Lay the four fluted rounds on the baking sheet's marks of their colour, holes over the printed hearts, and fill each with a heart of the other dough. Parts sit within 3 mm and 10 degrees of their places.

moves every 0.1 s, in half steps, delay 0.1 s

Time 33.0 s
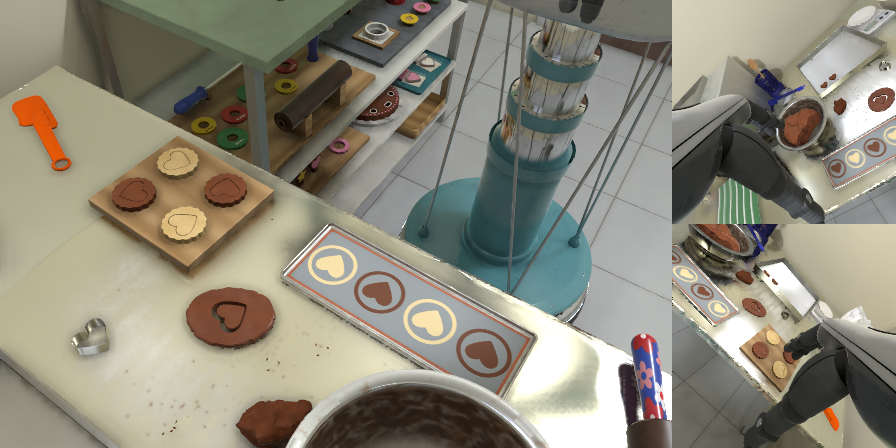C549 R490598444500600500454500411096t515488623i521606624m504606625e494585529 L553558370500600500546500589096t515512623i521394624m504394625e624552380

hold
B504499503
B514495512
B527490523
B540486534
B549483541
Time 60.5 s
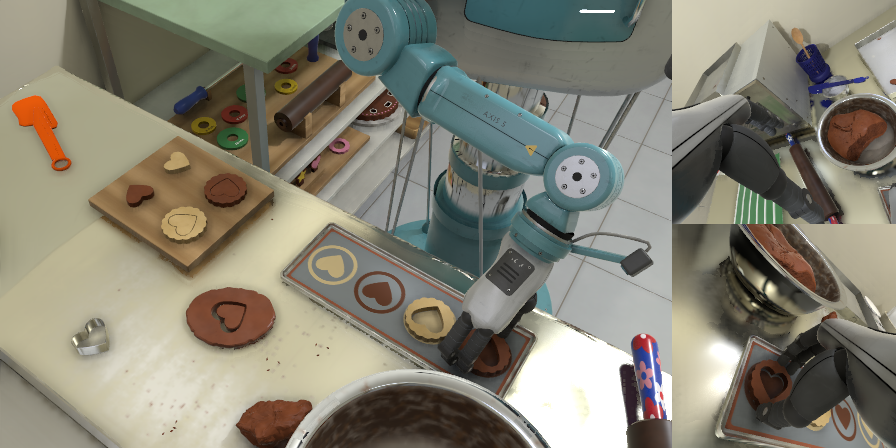C549 R546655340500600499422499438051t515512624i521578625m504576625e517599410 L556558323500600500520500598096t515512623i521394624m504394625e620552352

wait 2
R501500502t500506500i500496500m500498500
R501498502t501500500i500500501m500499500e496496493
R500498500t500499500i500501500m500501500e492494489
R499496498t500498500i500502500m500502500e492494489
R499488498t500498500i500502499m500503500e492494489
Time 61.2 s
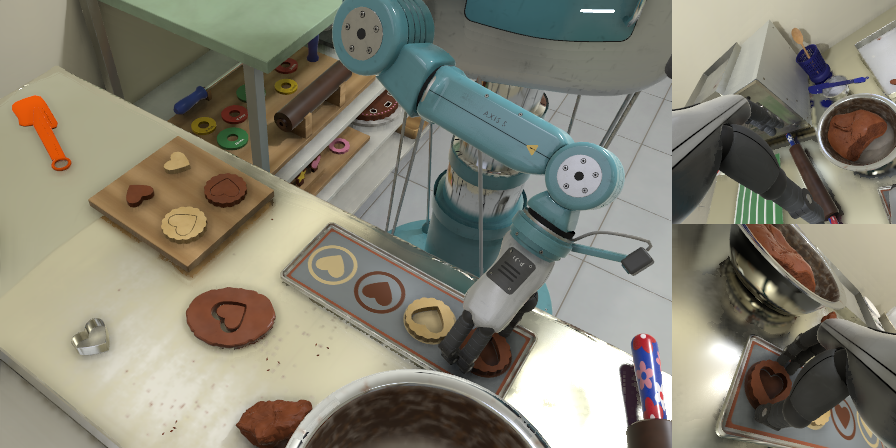C549 R546655340499600499422499438054t515510624i521580626m504578625e515598409 L556558323500600500520500598096t515512623i521394624m504394625e620552352

R498478501t500497500i500503500m500503500e486494487
R486468507t500495500i500506500m500509500e469496489
R471460513501498502500t500497500e454500499
R453462522501496502500t500499500e441506513
R436470529502494499500e427510525
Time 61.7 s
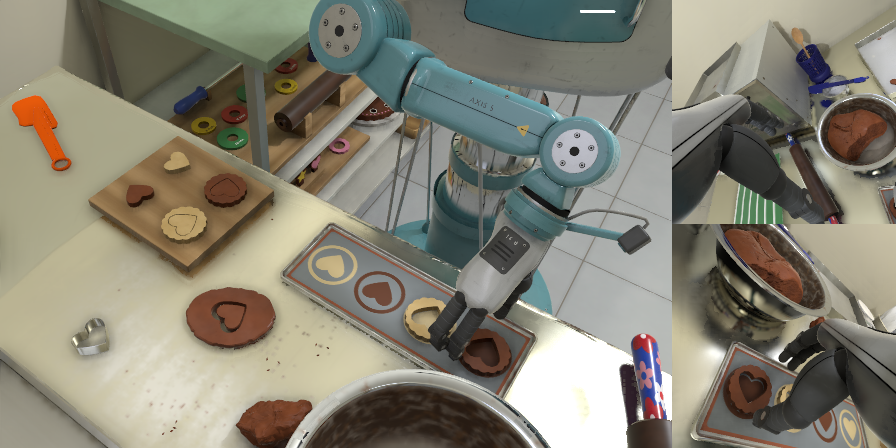C549 R542647342499600499422498437065t515506624i521586625m504586626e509598407 L556558323500600500520500598096t515512623i521394624m504394625e620552352

R420478537502494499500
R409484541500496500500
R405492543500496500500
R405496543501494502500
R404498541501494502500
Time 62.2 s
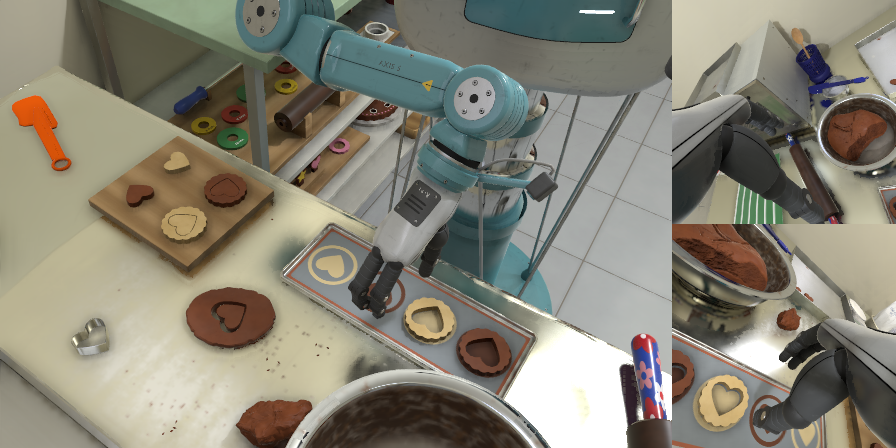C549 R517642353499600499426499433066t515506624i521587625m504587625e482599421 L556558323500600500520500598096t515512623i521394624m504394625e620552352

R404500541502494499500
R405502543502494499500
R406502545500494500500
R406502545500496500500e422452563
R403502544501496502500e423440561
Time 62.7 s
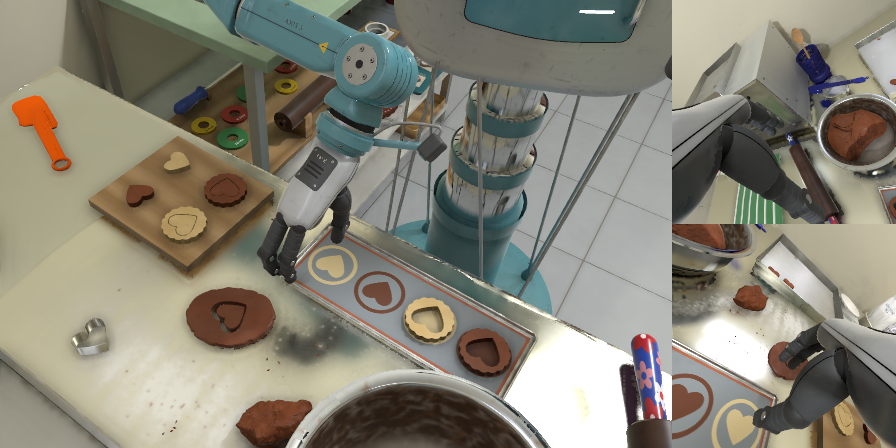C549 R492643365500600499430499429066t515506624i521587625m504587625e461590438 L556558323500600500520500598096t515512623i521394624m504394625e620552352

R403502544500494500500
R403502544500494500500 L500500500
R403504544500496500500
R407508542500496500500
R420512537500494500500
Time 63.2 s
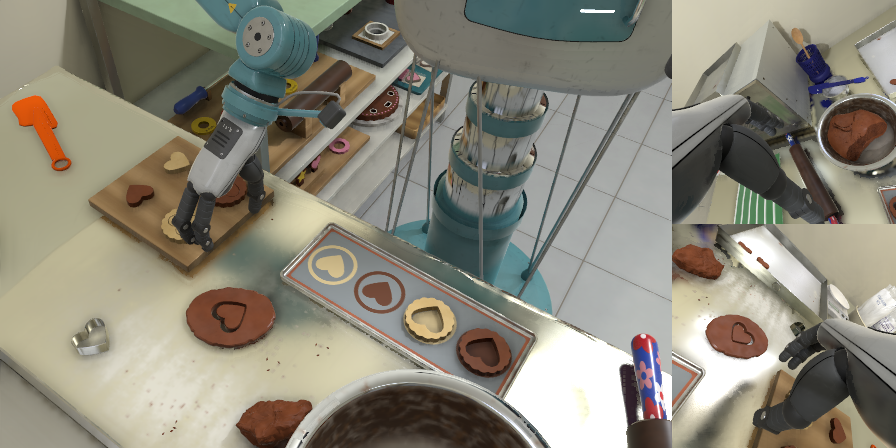C549 R466644377499600499433499426066t515506624i521587625m504587625e445571454 L556558323500600500520500598096t515512623i521394624m504394625e620552352

R434514530500494500500
R451516523500496500500
R465514516500496500500
R478512509
R489510506500498500500
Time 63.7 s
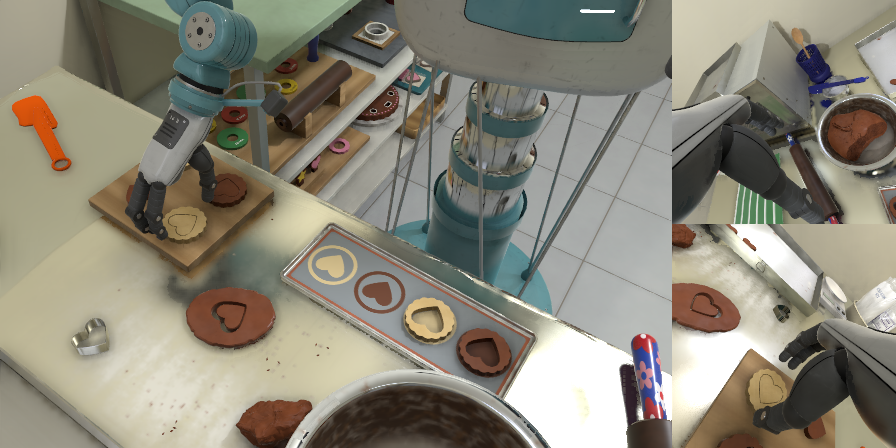C549 R454647382500600499437499423066t515506624i521587625m504587625e441562458 L556558323500600500520500598096t515512623i521394624m504394625e620552352

hold
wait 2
R500502500
R500506500
R501510502
R501510502
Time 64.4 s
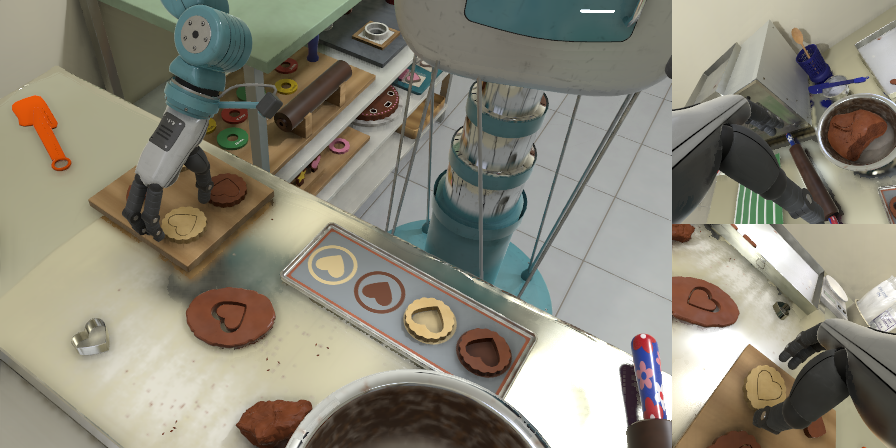C549 R453649382500600499437499422066t515506624i521587625m504587625e441563458 L556558323500600500520500598096t515512623i521394624m504394625e620552352

R501510502
R500512500
R500512500
R500512500
R499512503
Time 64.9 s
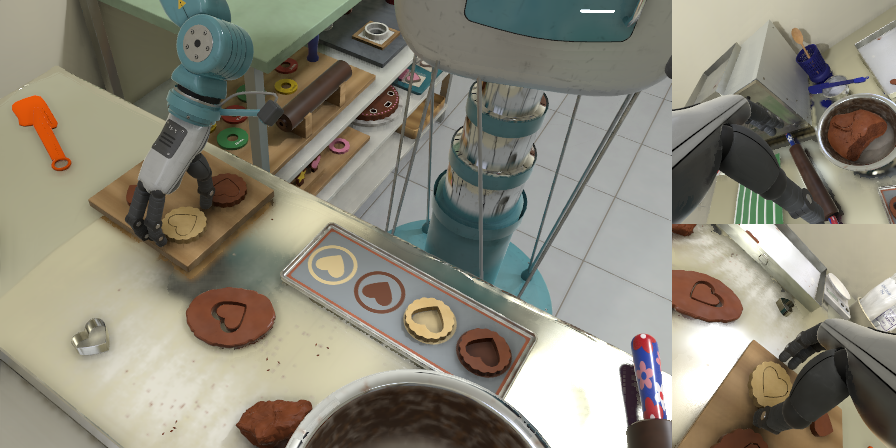C549 R454651383500600499437499422066t515506624i521587625m504587625e442565458 L556558323500600500520500598096t515512623i521394624m504394625e620552352

R498512501
R500500500
hold
hold
hold
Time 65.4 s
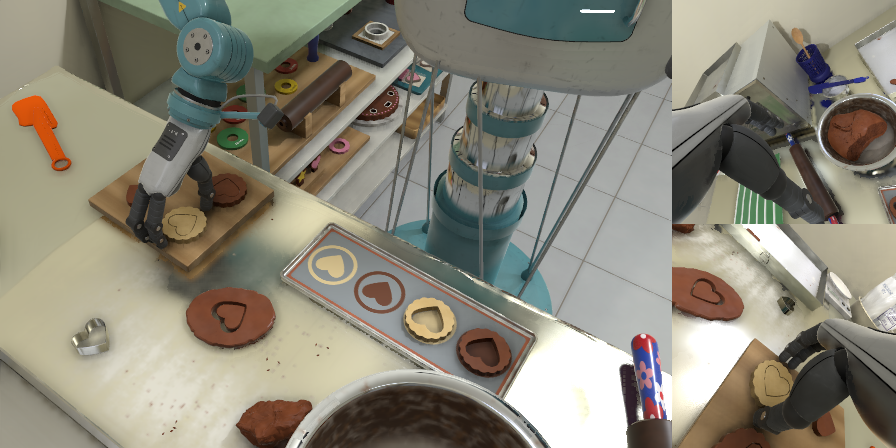C549 R453652382500600499437499422066t515506624i521587625m504587625e442565458 L556558323500600500520500598096t515512623i521394624m504394625e620552352

hold
hold
Rt500505500i500496500m500496500
Rt500506500i500495500m500495500
Ri500495500
Rt500505500i500495500m500495500
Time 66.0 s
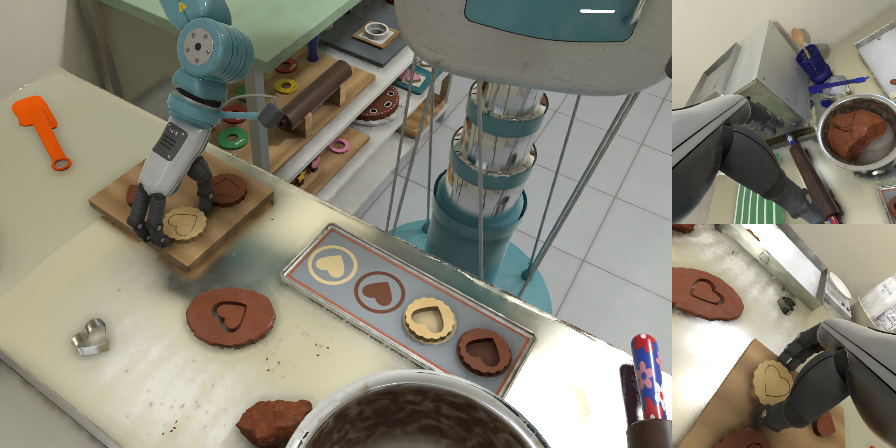C549 R454652383500600499437499422059t515510624i521583625m504584625e442565458 L556558323500600500520500598096t515512623i521394624m504394625e620552352

Rt500504500i500495500m500495500
Rt500499500i500499500m500495500
R500500500t500499500i500501500m500495500
R500494500i500501500m500495500
R501488502t500502500i500499500m500499500
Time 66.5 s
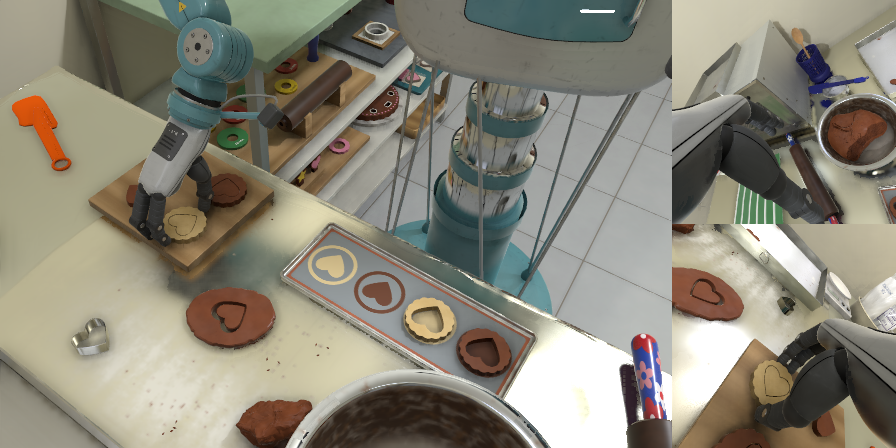C549 R454652383500600499437499422055t515510624i521581625m504577626e442565458 L556558323500600500520500598096t515512623i521394624m504394625e620552352

R498482501t500508500i500496500
R502478499t500512499i500493499m500499499
R516474496500496500500t500512499i500493499m500497499
R532472492500494500500t501511499i500492499m500495499
R547476487501492502500m500494499
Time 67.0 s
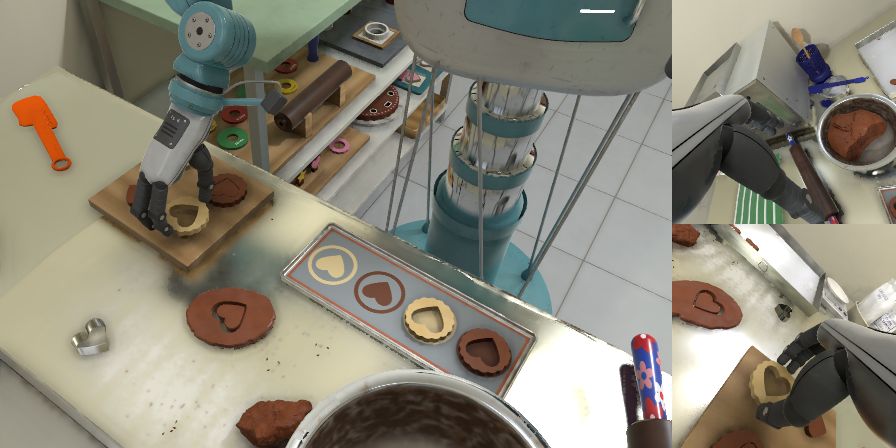C549 R457646382500600499439499421051t515512624i521580625m504578625e441562458 L556558323500600500520500598096t515512623i521394624m504394625e620552352

R563482483500490500500t501511499
R577486480500488500500
R585490478500488500500
R591496475500488500500
R592504477500488500500e537562467
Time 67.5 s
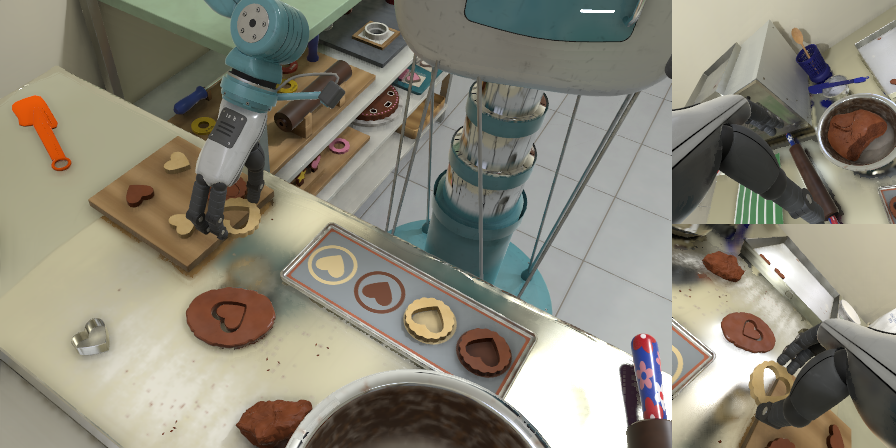C549 R475643377499600499446499416051t515512624i521579625m504577625e444571455 L556558323500600500520500598096t515512623i521394624m504394625e620552352

R590508478500488500500
R584514479500490500500
R572520483500490500500
R559524487499488498500
R542524489499490498500
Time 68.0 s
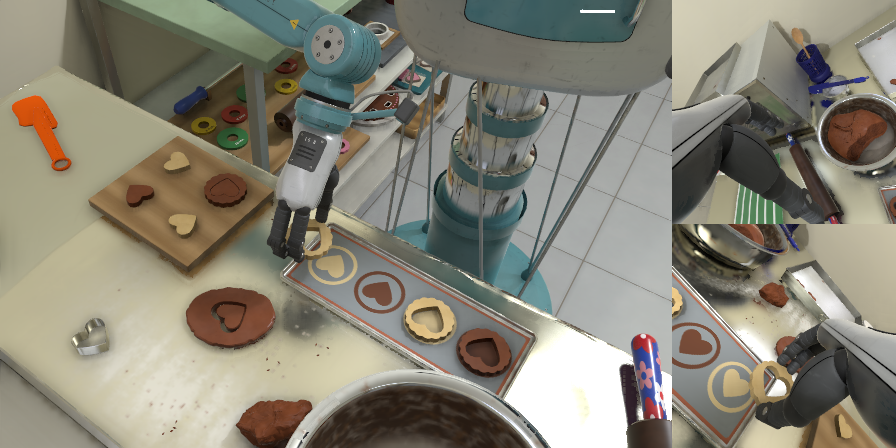C549 R498647372499600499456499410051t515512624i521579625m504577625e457588446 L556558323500600500520500598096t515512623i521394624m504394625e620552352

R529522491500492500500
R518518495500494500500
R509514500
R503508501
hold
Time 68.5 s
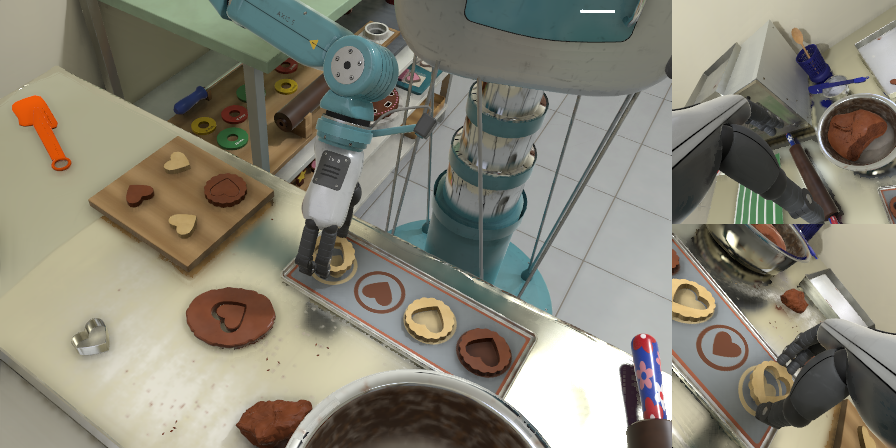C549 R502651370499600499460499408051t515512624i521579625m504577625e461591445 L556558323500600500520500598096t515512623i521394624m504394625e620552352

hold
R500500500499500498500
R497504499495502491500
R496506500494504488500
R498508501495502491500
R500510500
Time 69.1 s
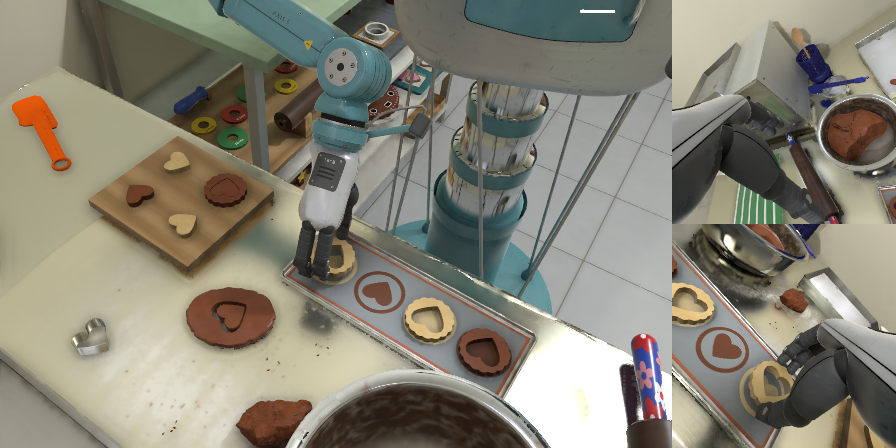C549 R502652370505600496459498409051t515512624i521579625m504577625e459591447 L556558323500600500520500598096t515512623i521394624m504394625e620552352

R500510500
R501510502
R500510500e500500496
R500510500e499500494
R500508500e501500497
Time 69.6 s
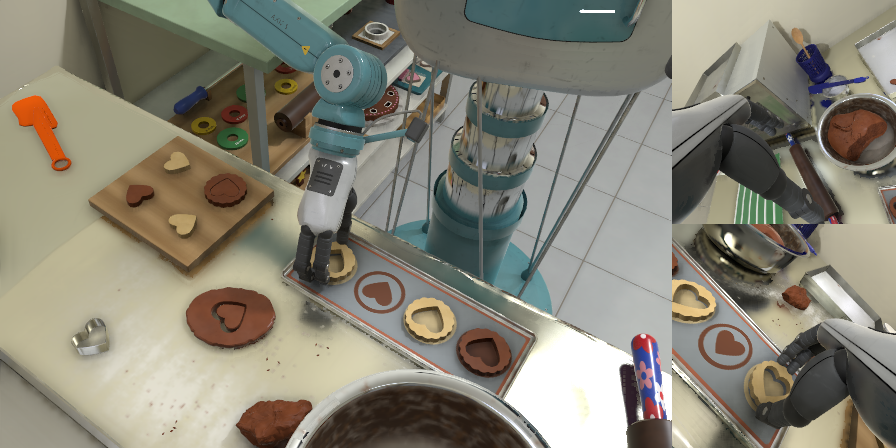C549 R502654370506600495459498409051t515512624i521579625m504577625e460591447 L556558323500600500520500598096t515512623i521394624m504394625e620552352

R500508500
R500500500
hold
hold
hold
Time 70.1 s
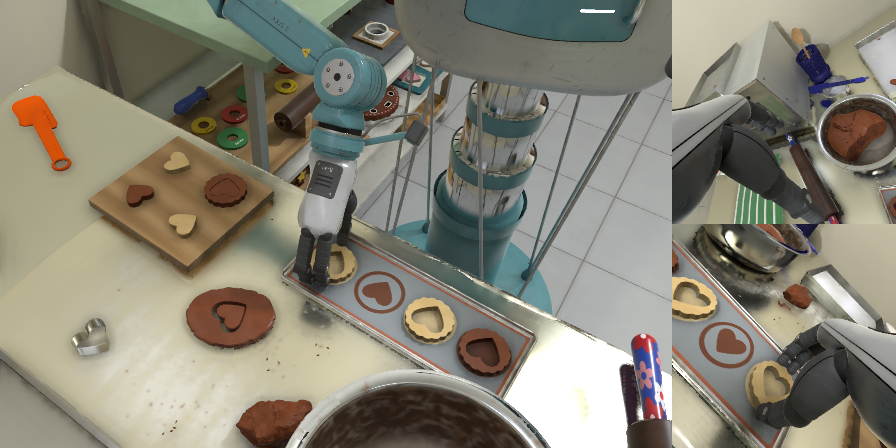C549 R502655370506600495459498409051t515512624i521579625m504577625e460591447 L556558323500600500520500598096t515512623i521394624m504394625e620552352

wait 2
Rt500508500i499495500m501497500
R500498500t500502500i500499500m500499500
Rt500499500i500501500m500501500
R500496500t500499500i500502500m500501500
R500488500t500498500i500502500m500502500
R498478501t500498500i500503500m500503500
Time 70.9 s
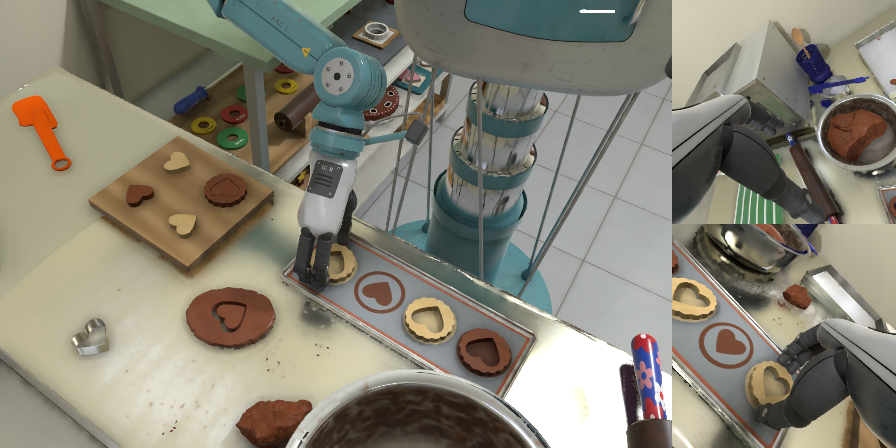C549 R502654370506600495459498409055t515510624i521581625m504578626e459591447 L556558323500600500520500598096t515512623i521394624m504394625e620552352

R489466508t500494500i500506500m500508500
R474460520501500502500t500496500m500508500
R457462534502498504500t500498500
R442468544504498503500
R429478555504498503500t500501500
